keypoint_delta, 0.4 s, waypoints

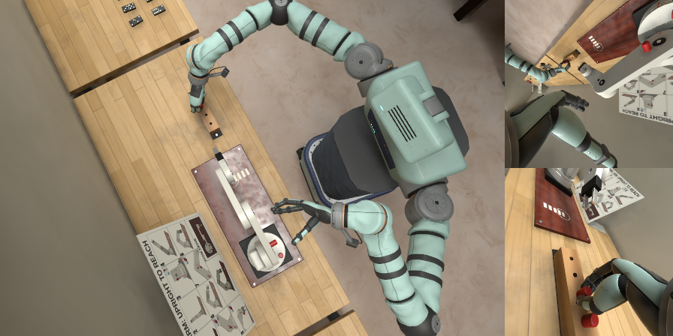R -178 1199 397, 0 100 0, -37 0 -93, 9, tips 13 27 104, 18 50 105, 3 48 105. L 82 880 -13, -88 0 -47, 40 -53 -74, 81, tips 13 11 103, 18 -89 104, 3 -90 105. Base. Camera 2055, 0 99 14, 100 0 0

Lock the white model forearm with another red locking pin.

R500498500496500491503500508t501510497i499495498m500499500 L500500500t500500500i500501500m500500500 B500500500
